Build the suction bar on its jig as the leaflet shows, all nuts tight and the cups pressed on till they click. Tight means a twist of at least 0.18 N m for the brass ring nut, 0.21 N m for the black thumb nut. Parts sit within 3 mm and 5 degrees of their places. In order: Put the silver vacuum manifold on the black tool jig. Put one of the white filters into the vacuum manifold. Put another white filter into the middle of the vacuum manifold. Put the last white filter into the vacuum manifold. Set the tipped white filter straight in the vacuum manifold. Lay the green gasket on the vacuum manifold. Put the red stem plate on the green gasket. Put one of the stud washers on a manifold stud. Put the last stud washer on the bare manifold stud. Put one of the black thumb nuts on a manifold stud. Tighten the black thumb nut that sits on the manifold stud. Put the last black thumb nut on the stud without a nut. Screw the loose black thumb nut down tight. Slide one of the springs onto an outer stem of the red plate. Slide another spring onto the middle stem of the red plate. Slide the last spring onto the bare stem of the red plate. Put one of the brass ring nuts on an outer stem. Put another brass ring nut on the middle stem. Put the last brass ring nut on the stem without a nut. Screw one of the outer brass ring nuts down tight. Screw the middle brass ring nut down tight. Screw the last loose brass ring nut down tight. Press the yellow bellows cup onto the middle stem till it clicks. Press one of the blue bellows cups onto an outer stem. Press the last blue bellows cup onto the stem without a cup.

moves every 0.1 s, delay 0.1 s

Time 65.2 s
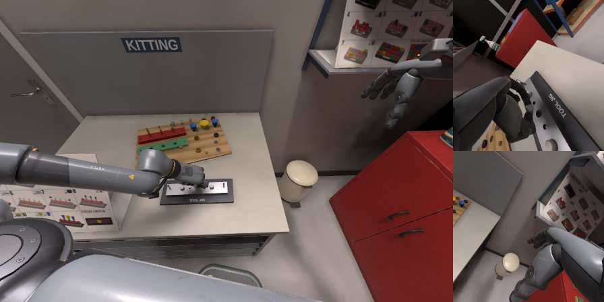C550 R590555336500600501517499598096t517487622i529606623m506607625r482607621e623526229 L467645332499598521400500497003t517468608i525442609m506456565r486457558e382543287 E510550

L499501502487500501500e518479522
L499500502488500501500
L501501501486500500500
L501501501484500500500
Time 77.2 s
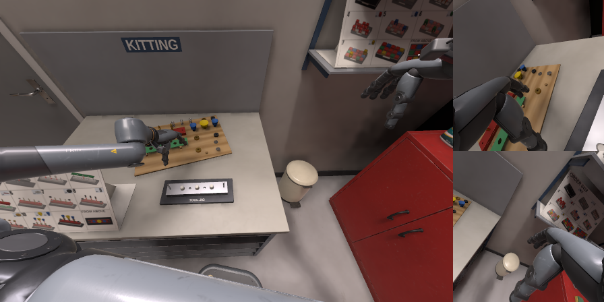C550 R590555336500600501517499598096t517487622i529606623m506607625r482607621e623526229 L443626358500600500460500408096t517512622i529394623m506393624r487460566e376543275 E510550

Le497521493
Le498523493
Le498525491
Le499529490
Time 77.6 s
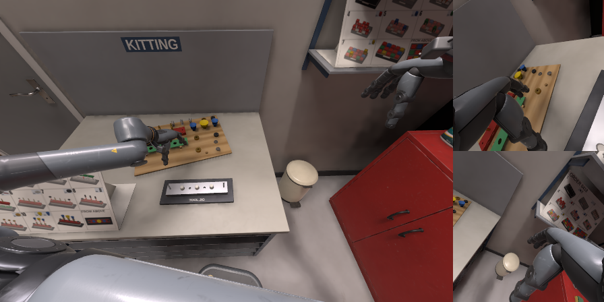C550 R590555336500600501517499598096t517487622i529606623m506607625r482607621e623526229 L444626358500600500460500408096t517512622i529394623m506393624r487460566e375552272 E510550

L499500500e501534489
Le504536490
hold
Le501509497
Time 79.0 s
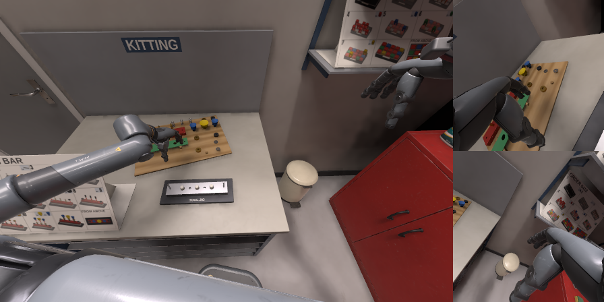C550 R590555336500600501517499598096t517487622i529606623m506607625r482607621e622526230 L440627363499600500469500405081t517500624i528405625m506400624r487460566e377570268 E510550

L474516529500481500500t500495500i499506500m500512500
L475516529501481500500i500504500m500505500
L476517528501481500500m500505500
L475518528501481501500t500494500i500503500m500501500
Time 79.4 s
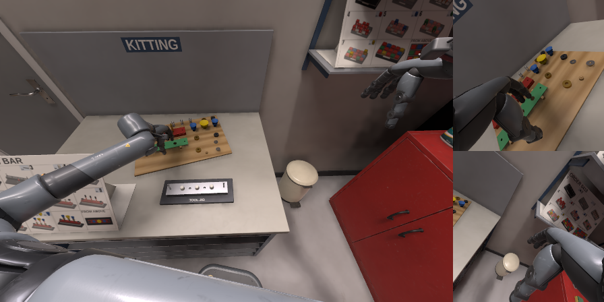C550 R590555336500600501517499598096t517487622i529606623m506607625r482607621e623526229 L428635377500600500500500400064t517493624i527414625m506412624r487460566e383580274 E510550

L475519529500481501500t500499500i500501500m500502500
L476521529500482500500
L480519524501486500500t500502500i500499500
L485515516501490501500
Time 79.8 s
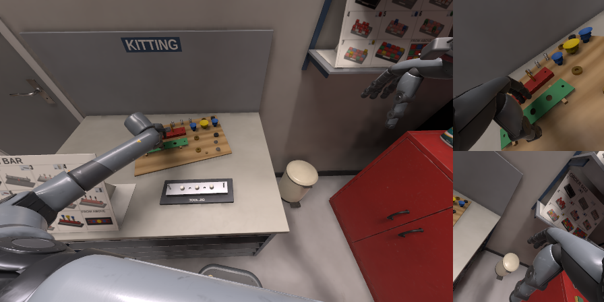C550 R590555336500600501517499598096t517487622i529606623m506607625r482607621e623526229 L418642388500600499523499403060t517491624i527415625m506413624r487460566e389586279 E510550

L492508508
hold
hold
hold
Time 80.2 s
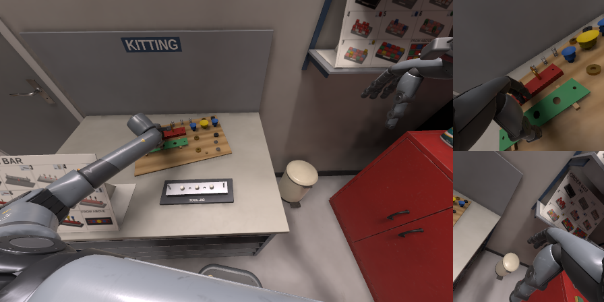C550 R590555336500600501517499598096t517487622i529606623m506607625r482607621e623526229 L415645391499600500529500404061t517492624i527414625m506413624r487460566e392588282 E510550

hold
hold
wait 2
L500506500
L501513499
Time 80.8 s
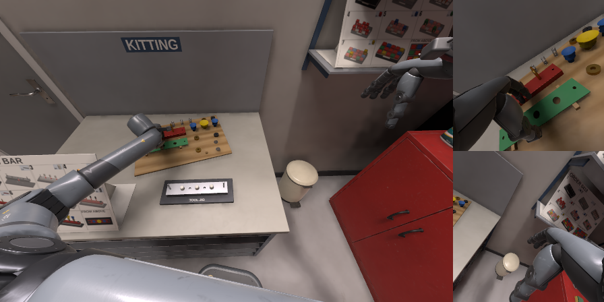C550 R590555336500600501517499598096t517487622i529606623m506607625r482607621e623526229 L415645391499600500529500404061t517492624i527414625m506413624r487460566e392588282 E510550

L501517499
L500519500
L500516500
L500510500
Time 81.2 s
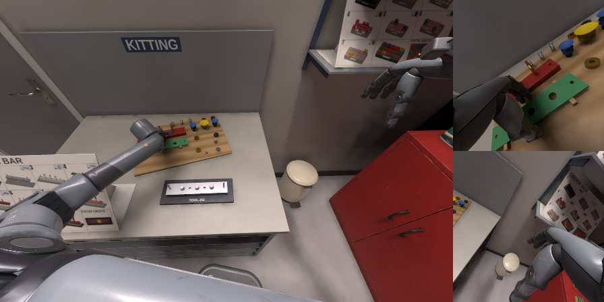C550 R590555336500600501517499598096t517487622i529606623m506607625r482607621e623526229 L415652391499600500529500404061t517492624i527414625m506414624r487460566e394591282 E510550

hold
L500503499
hold
hold
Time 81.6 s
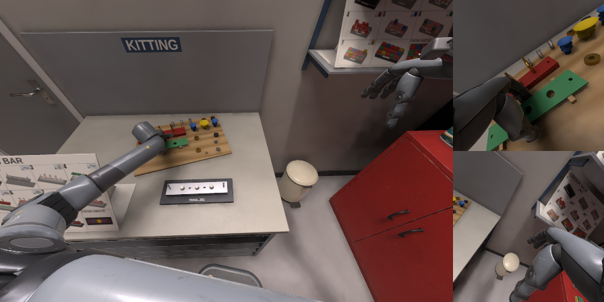C550 R590555336500600501517499598096t517487622i529606623m506607625r482607621e622526230 L416654391499600500529501404061t517492624i527414625m506414624r487460566e395592282 E510550

L500500500t500499500i500501500
L500497499t500496500i500503500m500502500r500500499
L500496500r500500497
Lt500496500
Lt500499500i500502500m500502500r500500502
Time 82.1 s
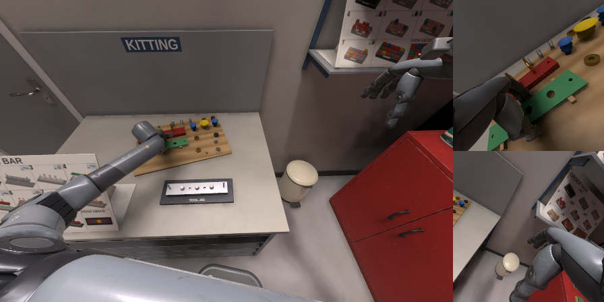C550 R590555336500600501517499598096t517487622i529606623m506607625r482607621e623526229 L416654391499600500529500404057t517490624i527416625m506415624r487460565e395591282 E510550

Lt500496500i500505500m500507500r500500503
Lt500496500m500505500
Lt500496500i500505500m500505500
Lt500496500i500505500m500505500
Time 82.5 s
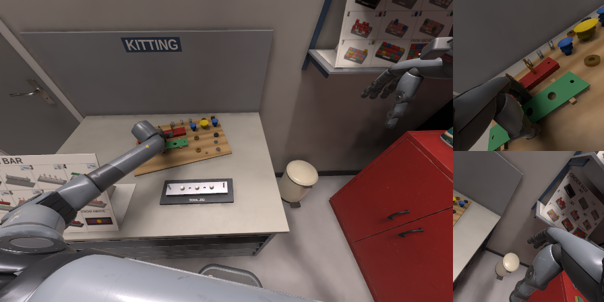C550 R590555336500600501517499598096t517487622i529606623m506607625r482607621e623526229 L416653391499600500529500404049t517486624i527421625m506420624r487460567e395591282 E510550

Lt500501500i500501500m500500501
Lt500496500i500501500m500501500r500500499
Lr500500497
Lt501494499
Li500502500m500502500r500500497
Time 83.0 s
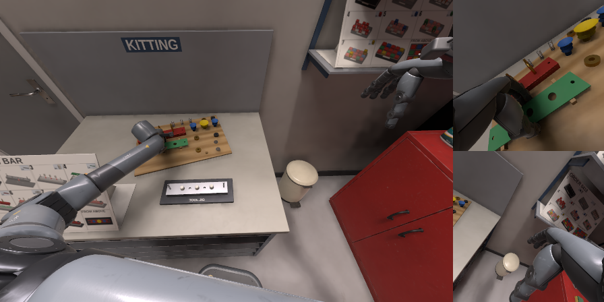C550 R590555336500600501517499598096t517487622i529606623m506607625r482607621e623526229 L416653391499600500529500404047t517486624i526422625m506422625r487460565e395591282 E510550

Lr500500498
Lt500496500i500503500m500503499r500499498
L500499499
L500494500
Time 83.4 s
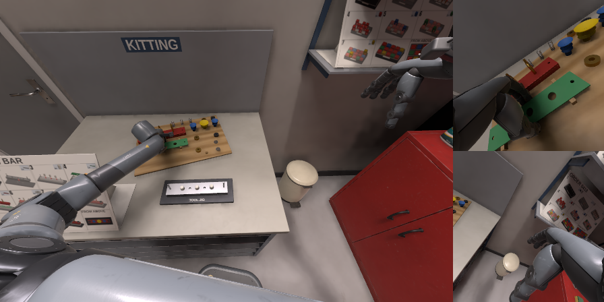C550 R590555336500600501517499598096t517487622i529606623m506607625r482607621e623526229 L416653391499600500529500404047t517485623i526422625m506422625r487459562e395591282 E510550

L500488499
L505485493e492492497
L513486485500502500500
L522485476500503500500
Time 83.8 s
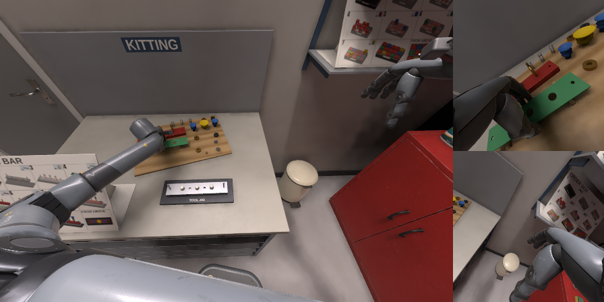C550 R590555336500600501517499598096t517487622i529606623m506607625r482607621e623526229 L417648389499600500528501404047t517486624i526422625m506422624r487459562e393590281 E510550

L529485468499503500500
L534485463499503500500
L536486461500503499500
L537488460500503499500
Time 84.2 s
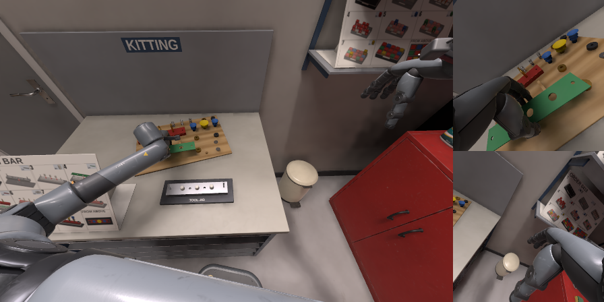C550 R590555336500600501517499598096t517487622i529606623m506607625r482607621e623526229 L432641373499600501523501403047t517486624i526422625m506422624r487459562e388589272 E510550

L537490460499504500500
L537491459499504500500e498502491
L536491459499504500500
L536492459499505500500
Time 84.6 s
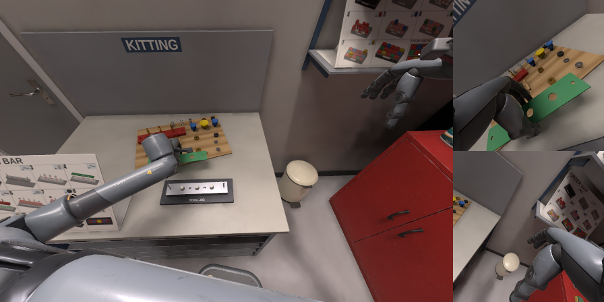C550 R590555336500600501517499598096t517487622i529606623m506607625r482607621e623526229 L446638357499600501519501402047t517486624i526422625m506422624r487459562e387590268 E510550

L535493458499505500500
L533495458499507500500
L529498459499508500500
L523502468500507500500
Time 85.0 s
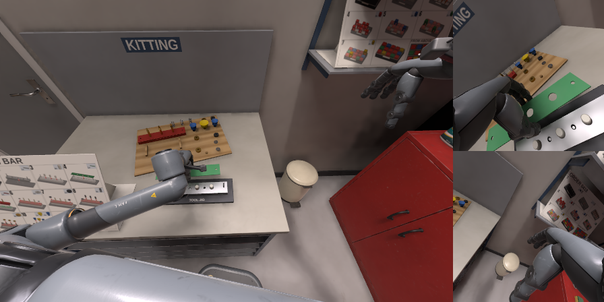C550 R590555336500600501517499598096t517487622i529606623m506607625r482607621e622526229 L461635339499600500509500400047t517486624i526422625m506422624r487459562e388593265 E510550

L516505478500505499500e501502496
L508505489499503499500
L503502496
hold
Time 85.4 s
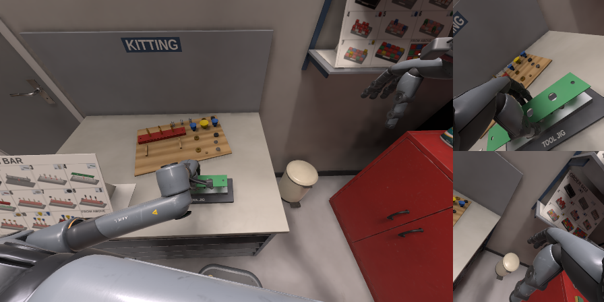C550 R590555336500600501517499598096t517487622i529606623m506607625r482607621e623526230 L467636331500600500503500400047t517486624i526422625m506422624r487459562e388594262 E510550

hold
hold
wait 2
L499505501500499499500
L499510501501499498500
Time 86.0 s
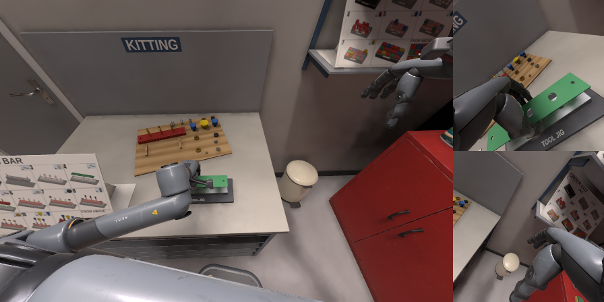C550 R590555336500600501517499598096t517487622i529606623m506607625r482607621e623526229 L467637331500600500503500400047t517486624i526422625m506422624r487459562e388595262 E510550

L500510500
L500506500
L500505500500499500500
L500505500
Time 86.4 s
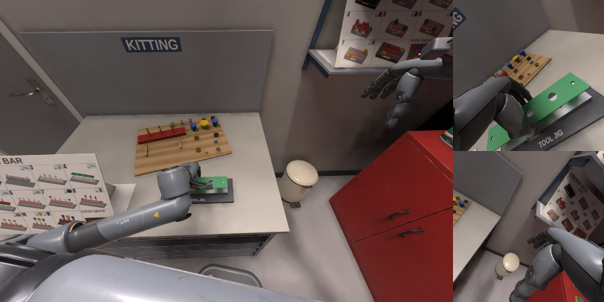C550 R590555336500600501517499598096t517487622i529606623m506607625r482607621e623526229 L467640331501600501504501400047t517486624i526422625m506422624r487459562e388595261 E510550

L500504500
hold
hold
hold
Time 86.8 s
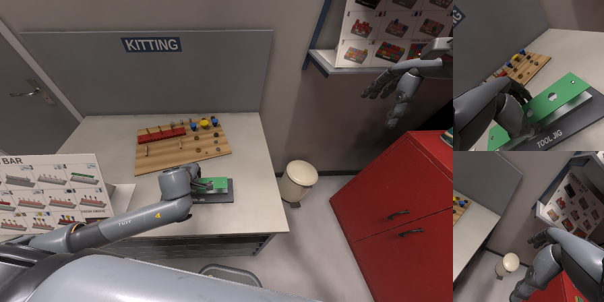C550 R590555336500600501517499598096t517487622i529606623m506607625r482607621e623526229 L467642331501600501504500400047t517486624i526422625m506422624r487459562e389596260 E510550

hold
L500507500
L500515500
L500518499
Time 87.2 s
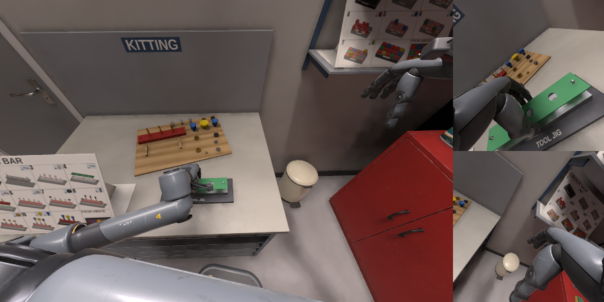C550 R590555336500600501517499598096t517487622i529606623m506607625r482607621e623526229 L467644331501600500504500400047t517486624i526422625m506422624r487459562e389596260 E510550

L500517500
L500512500
L500507500t500497500i500502500m500501500
Lt500499500i500501500
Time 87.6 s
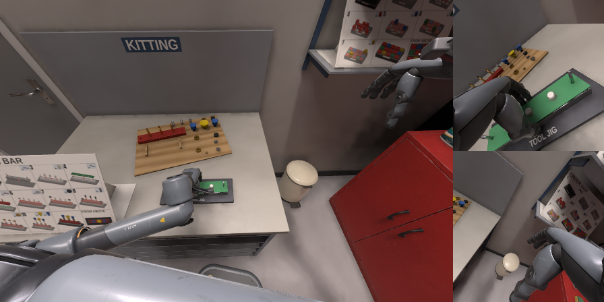C550 R590555336500600501517499598096t517487622i529606623m506607625r482607621e623526229 L467650331501600501504500400047t517486624i526423625m506422624r487459562e390598258 E510550

Lt500501500i500499500m500499500
Lt500501500i500498500m500498500
Lt500502500i500497500m500497500
Lt500502500i500497500m500497500
Lt500504500i500496500m500496500
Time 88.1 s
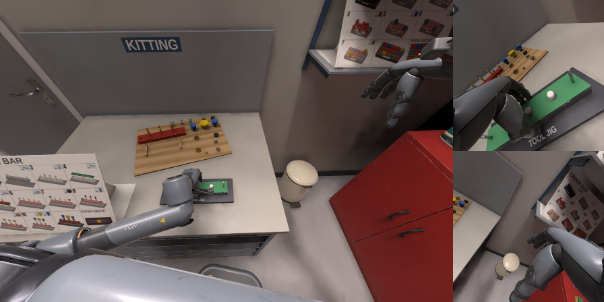C550 R590555336500600501517499598096t517487622i529606623m506607625r482607621e623526229 L467651331501600500504500400050t517487624i526421625m506420624r487459562e390598258 E510550

Lt500503500i500496500r500500501
Lr500501503
Lr500501504
hold
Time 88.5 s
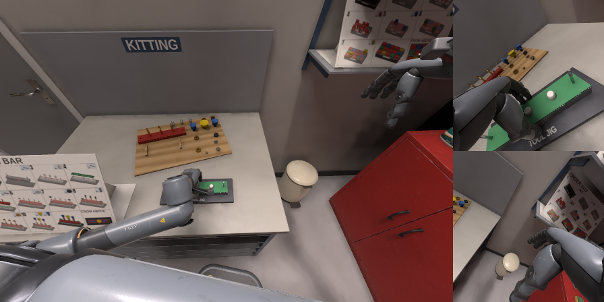C550 R590555336500600501517499598096t517487622i529606623m506607625r482607621e623526229 L467651331501600501504500400057t516491624i527416625m506417624r487459563e390598258 E510550

Lr500500502
hold
hold
Le502503495
Le510513484
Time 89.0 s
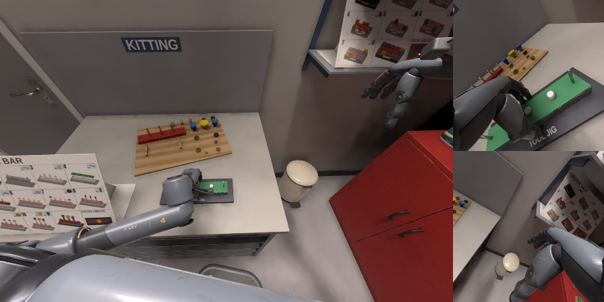C550 R590555336500600501517499598096t517487622i529606623m506607625r482607621e623526229 L467651331501600501504501400058t516491624i527416625m506416624r487460566e390598258 E510550

Le517521474
Le522523471
L499500500e525522471
Le527520472
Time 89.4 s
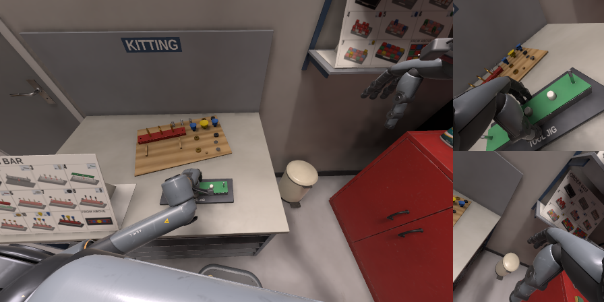C550 R590555336500600501517499598096t517487622i529606623m506607625r482607621e623526229 L467651331502600500504500400058t516491624i527416625m506416624r487460566e397605249 E510550

Le530518473
Le527514477
L499500499
hold
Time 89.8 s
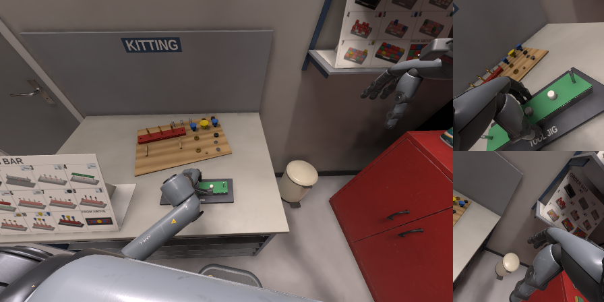C550 R590555336500600501517499598096t517487622i529606623m506607625r482607621e623526229 L467651331502600500504500400058t516491624i527416625m506416624r487460566e409613238 E510550

hold
hold
hold
L502486500500500501500
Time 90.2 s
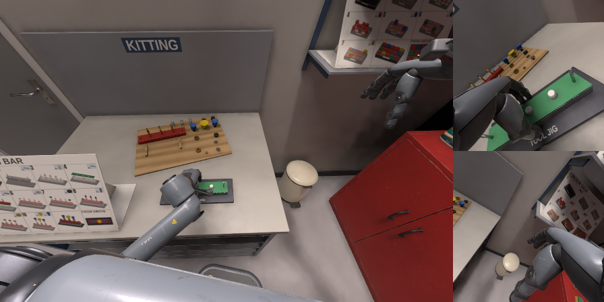C550 R590555336500600501517499598096t517487622i529606623m506607625r482607621e623526229 L467651331501600500504500400058t516491624i527416625m506416624r487460566e410613237 E510550

L502473500500500502500t500503500i500497500m500496500
L500472502499498502500
L497475506499496500500m500497500
L490473515500494500500
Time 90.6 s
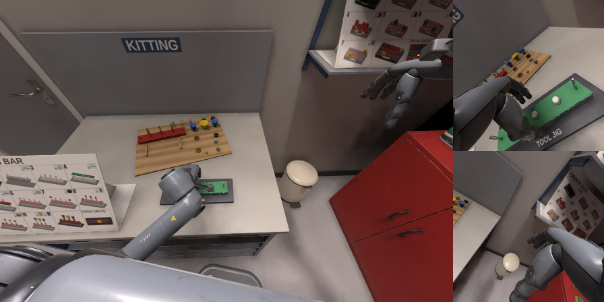C550 R590555336500600501517499598096t517487622i529606623m506607625r482607621e622526229 L467642332499600500505500400062t516493624i527414625m506414624r487460566e410614240 E510550

L482470526500493500500
L475473534500493500500
L472480539500494500500
L471485542500495500500
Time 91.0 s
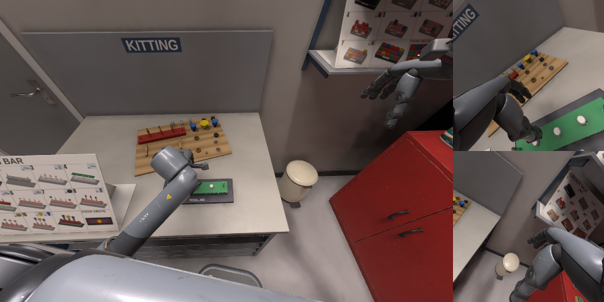C550 R590555336500600501517499598096t517487622i529606623m506607625r482607621e622526229 L458629344500600500516500401064t516494624i527413625m506413624r487460566e413616253 E510550

L470489543500495501500
L469492543500496501500
L468494543501497500500
L468496544501497500500
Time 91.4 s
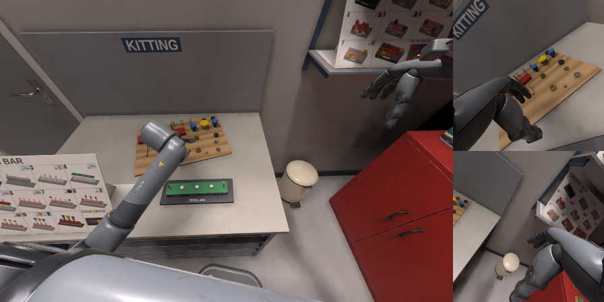C550 R590555336500600501517499598096t517487622i529606623m506607625r482607621e622526229 L447625360499600499522499402064t516494624i527413625m506413624r487460566e414614264 E510550

L469498544501497500500
L469501543e494487527
L468503543501498501500
L468504543501498501500
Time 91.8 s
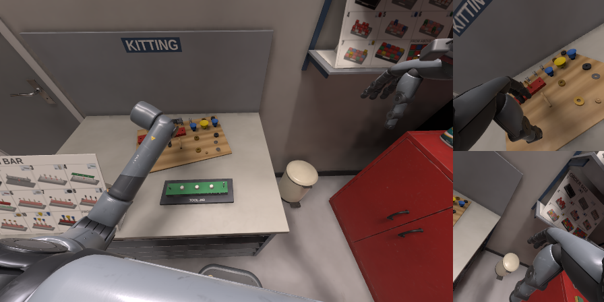C550 R590555336500600501517499598096t517487622i529606623m506607625r482607621e622526229 L433624379500600499526499403064t516494624i527413625m506413624r487460566e412609276 E510550

L469506544
L470511543501499500500
L470515542
L473522537501499501500
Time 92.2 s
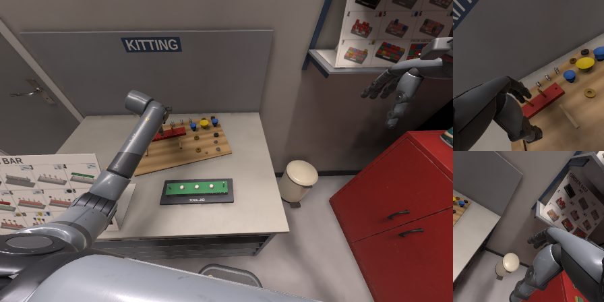C550 R590555336500600501517499598096t517487622i529606623m506607625r482607621e623526229 L419627398500600499528499404064t516494624i527413625m506413624r487460566e413601289 E510550

L477527531
L485527520
L492523509
L497514502
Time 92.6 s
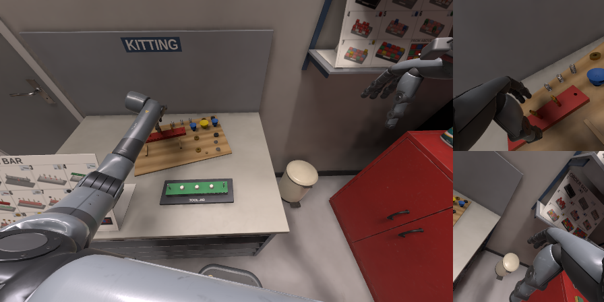C550 R590555336500600501517499598096t517487622i529606623m506607625r482607621e623526229 L409637412500600499529499404064t516494624i527413625m506413624r487460566e416595299 E510550

L500505500
hold
hold
L500501500
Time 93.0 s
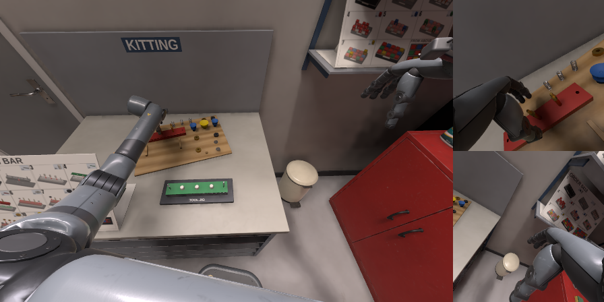C550 R590555336500600501517499598096t517487622i529606623m506607625r482607621e623526229 L409640413499600500529500404064t516494624i527413625m506413624r487460566e417595299 E510550

hold
hold
hold
L500502499
L501505500
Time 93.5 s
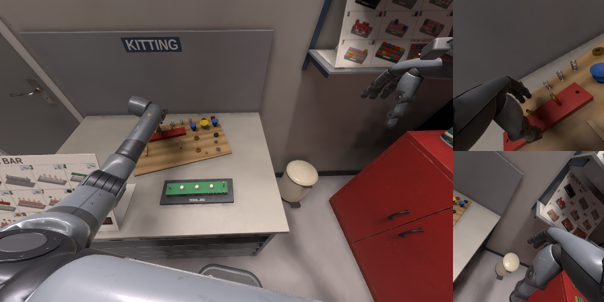C550 R590555336500600501517499598096t517487622i529606623m506607625r482607621e623526229 L409640413499600500529500404064t516494624i527413625m506413624r487460566e417595299 E510550

L501511500
L500516500
L499518500
L500519500
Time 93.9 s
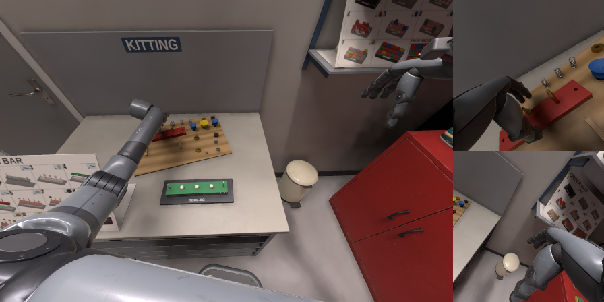C550 R590555336500600501517499598096t517487622i529606623m506607625r482607621e623526229 L409645412499600499529500404064t516494624i527413625m506413624r487460566e418595299 E510550

L500519500
L500517500
L500509500
L500503500
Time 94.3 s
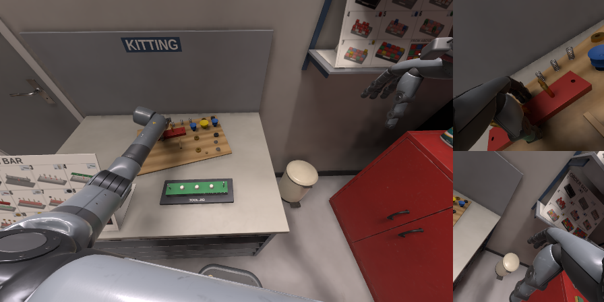C550 R590555336500600501517499598096t517487622i529606623m506607625r482607621e623526229 L409653412499600499529500404064t516494624i527413625m506413624r487460566e421596300 E510550

hold
Lt500497500i500502500m500503500
Lt500495500i500504500m500505500
hold
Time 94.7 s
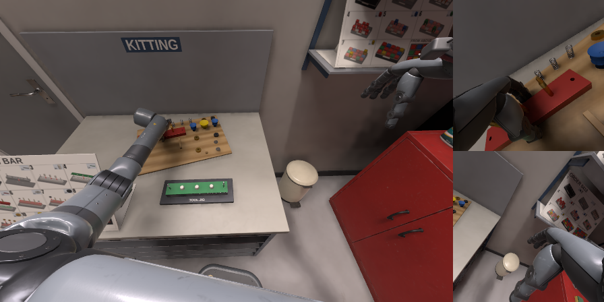C550 R590555336500600501517499598096t517487622i529606623m506607625r482607621e623526229 L409654413499600500529500404062t516493624i527414625m506414624r487460566e421596300 E510550

Lt500496500i500504500m500505500
Lt500496500i500504500m500505500
Li500504500m500505500
Lt500496500i500505500m500505500
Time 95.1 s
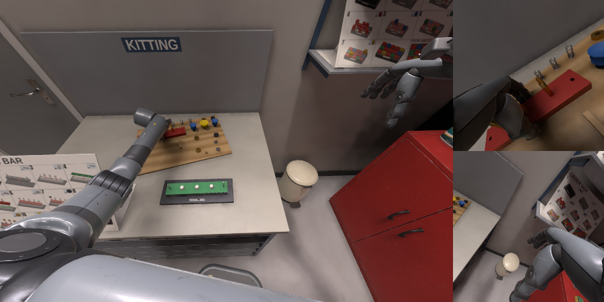C550 R590555336500600501517499598096t517487622i529606623m506607625r482607621e623526229 L409654413499600500529500404051t516488624i527419625m506421624r487460566e421596300 E510550

Lt500501500i500505500m500505500
L500500500i500505500m500500501
Li499506500m500499500
Lt501493499i500504499m500504499
Lt502476496i499511498m500512497r500500498
Lt503461490i499519495m500519494r500500497
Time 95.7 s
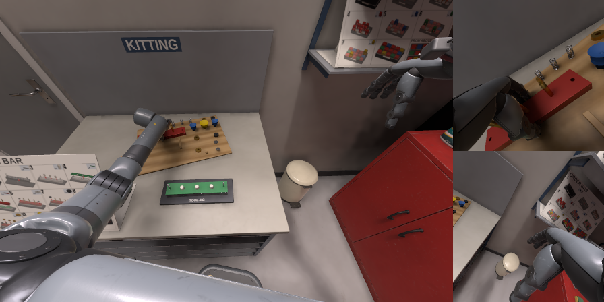C550 R590555336500600501517499598096t517487622i529606623m506607625r482607621e623526229 L409654413499600500529500404047t516488624i526424625m506423625r487460566e421596300 E510550

Lt504458487i498522494m500520493
Lt504457486i498524493m500522492r500500497
Li498524494r500500497
hold
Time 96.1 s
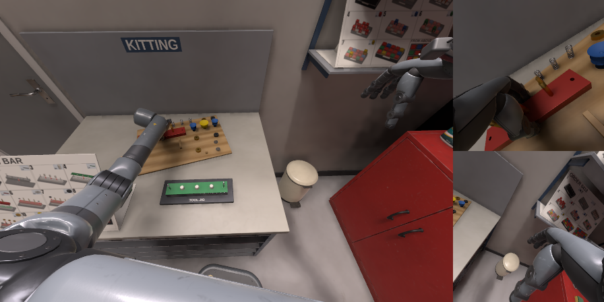C550 R590555336500600501517499598096t517487622i529606623m506607625r482607621e623526229 L409654412499600500529500404043t516485623i526425625m506425624r487460563e421596300 E510550

Lr500500497
hold
L500499500
L500494500r500499498
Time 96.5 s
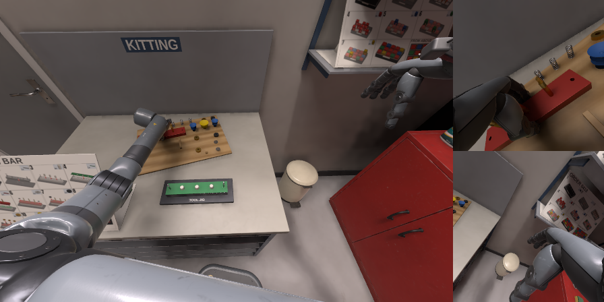C550 R590555336500600501517499598096t517487622i529606623m506607625r482607621e623526229 L409654412499600500529500404043t516485624i526425625m506425624r487460560e421596300 E510550

L501488499
L505483494
L510480486t506457486r500499499
L518476474
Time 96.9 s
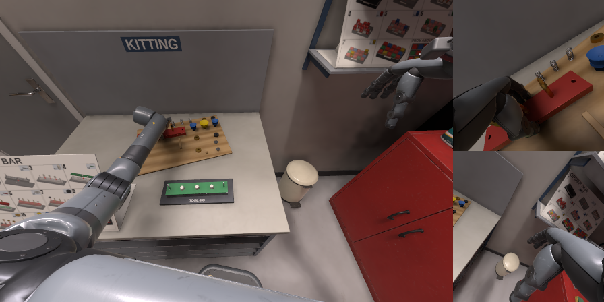C550 R590555336500600501517499598096t517487622i529606623m506607625r482607621e623526229 L411650410499600499529500404043t515485624i526425625m506425624r487459558e419599295 E510550

L524474466
L528476460e489517467
L529479458500501500500e491516468
L530482457e495515469
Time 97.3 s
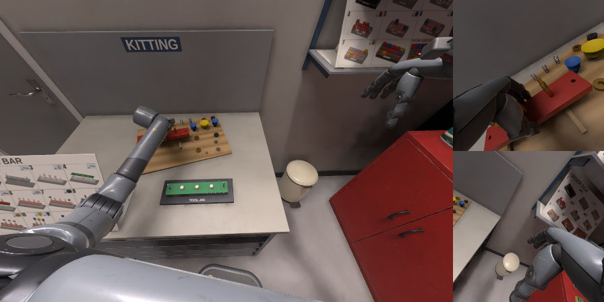C550 R590555336500600501517499598096t517487622i529606623m506607625r482607621e623526229 L420643398499600500529500404043t515485624i526425625m506425624r487458557e415605285 E510550

L531485457499502500500e498513471
L532486457499503499500e500512472
L532487456e501511472
L532489455499503500500
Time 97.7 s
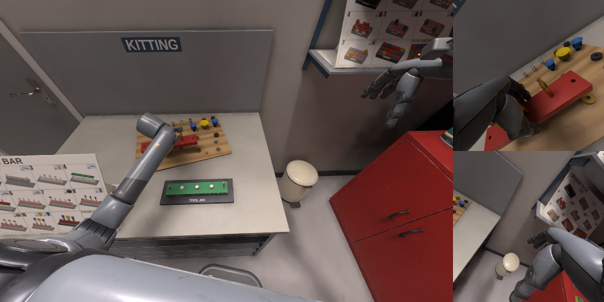C550 R590555336500600501517499598096t517487622i529606623m506607625r482607621e623526229 L433637379499600501526501403043t515485624i526425625m506425624r487458557e414611271 E510550

L532491455499504500500
L532492455499504500500
L533493455500505500500
L533495456500506500500
